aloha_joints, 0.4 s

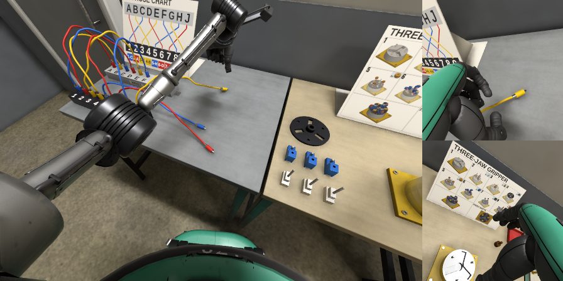R joints 70 124 -26 114 -78 88 -148, 297 -500 422, 1 0 -100, 86 -51 1, 96, tips 15 -12 123, 21 106 124, 4 106 125, -13 107 122, -28 104 102. L joints 70 -2 -41 63 10 -90 57, 668 7 154, 2 -10 -99, -94 -34 1, 14, tips 18 -26 107, 17 -67 108, 6 -43 74, -10 -40 66, -21 -39 60. Torso joints 251. Base. Head 5 48. Camera 127 6 473, 57 6 -82, 8 -100 -1
[1.217, -0.028, -0.721, 1.104, 0.183, -1.563, 0.996, 0.14, 0.018, -0.026, 0.107, 0.017, -0.067, 0.108, 0.006, -0.043, 0.074, -0.010, -0.040, 0.066, -0.021, -0.039, 0.060, 1.227, 2.165, -0.452, 1.984, -1.356, 1.540, -2.579, 1.00, 0.015, -0.012, 0.123, 0.021, 0.106, 0.124, 0.004, 0.106, 0.125, -0.013, 0.107, 0.122, -0.028, 0.104, 0.102, 0.251, 0.000, 0.000, 0.000, 0.083, 0.842]

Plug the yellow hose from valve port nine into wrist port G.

[1.359, -0.119, -0.820, 0.790, 0.223, -1.446, 1.139, 0.15, 0.018, -0.026, 0.106, 0.017, -0.067, 0.107, 0.006, -0.044, 0.074, -0.010, -0.040, 0.065, -0.021, -0.040, 0.059, 1.226, 2.165, -0.448, 1.983, -1.354, 1.542, -2.578, 1.00, 0.015, -0.012, 0.123, 0.021, 0.106, 0.124, 0.004, 0.106, 0.125, -0.013, 0.107, 0.122, -0.028, 0.104, 0.102, 0.250, 0.000, 0.000, 0.000, 0.083, 0.840]
